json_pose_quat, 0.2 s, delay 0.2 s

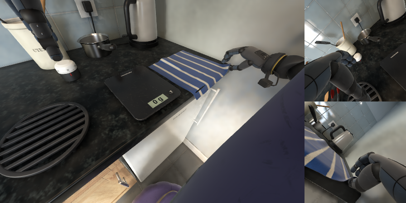R 318 -556 23, 64 -19 -75, 74 -11 66, 16, tips 17 26 105, 26 57 107, 7 57 107. L 474 -43 177, 0 0 -100, -100 0 0, 83, tips 17 11 104, 26 -92 107, 7 -92 107. Head -40 48. Camera 204 -52 249, 51 -43 -74, -64 -77 0
{"right": {"position": [0.318, -0.556, 0.023], "rotation": [0.296, 0.718, 0.598, 0.198], "gripper": 0.016, "thumb": [0.017, 0.026, 0.105], "index": [0.026, 0.057, 0.107], "middle": [0.007, 0.057, 0.107]}, "left": {"position": [0.474, -0.043, 0.177], "rotation": [0.000, -0.707, 0.707, 0.001], "gripper": 0.083, "thumb": [0.017, 0.011, 0.104], "index": [0.026, -0.092, 0.107], "middle": [0.007, -0.092, 0.107]}, "head": [-0.697, 0.836]}

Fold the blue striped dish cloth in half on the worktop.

{"right": {"position": [0.314, -0.555, 0.016], "rotation": [0.298, 0.717, 0.598, 0.199], "gripper": 0.000, "thumb": [0.019, 0.045, 0.099], "index": [0.026, 0.043, 0.102], "middle": [0.007, 0.049, 0.104]}, "left": {"position": [0.475, -0.043, 0.177]}}
